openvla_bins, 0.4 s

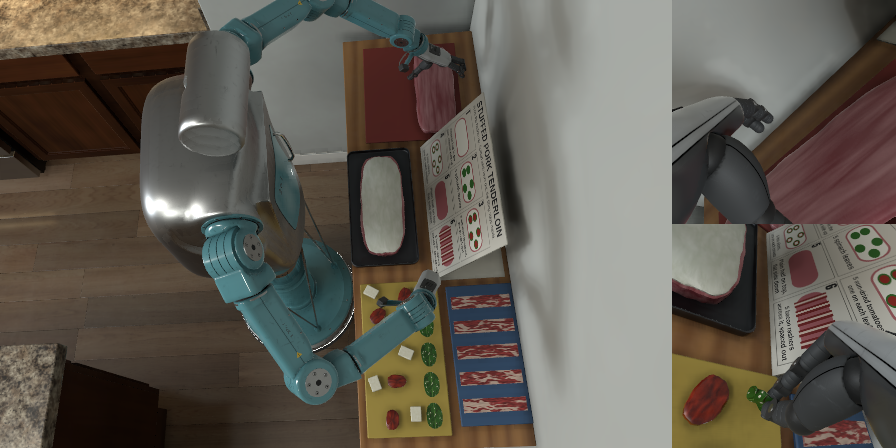R 233 181 1477, 9 38 92, 47 -83 29, 0, tips 15 35 124, 18 48 125, 6 44 65. L 306 -448 1715, 9 38 92, -100 4 8, 96, tips 15 32 111, 21 -125 112, 4 -125 113. Base. Camera 2367, -9 -38 -92

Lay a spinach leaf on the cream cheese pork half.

112 87 137 130 136 148 2 128 128 128 128 127 127 128 128 127 128 128 128 128 128 128 255 128 128 128 128 128 128 128 128 128 128 128 128
